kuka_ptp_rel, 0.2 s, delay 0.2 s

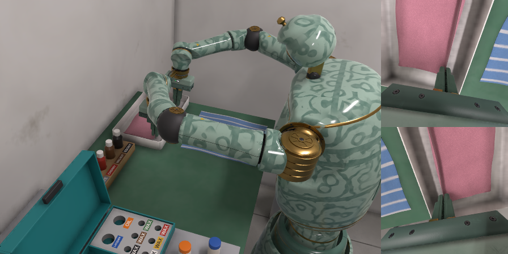R joints 109 30 -101 76 -111 91 -78, 630 -177 31, 4 8 -100, 99 10 5, 2. L joints 109 12 -102 72 -111 90 -52, 613 37 30, 7 -6 -100, -99 -9 -6, 2. Torso joints 192. Base. Camera 93 1003 869, 30 -75 -60, -91 -40 5

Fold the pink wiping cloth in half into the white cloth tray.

R: PTP_REL {A1 -0.01, A2 -0.13, A3 0.05, A4 -0.43, A5 0.35, A6 0.30, A7 -0.53}
R: GRIP(3.1)
L: GRIP(3.0)
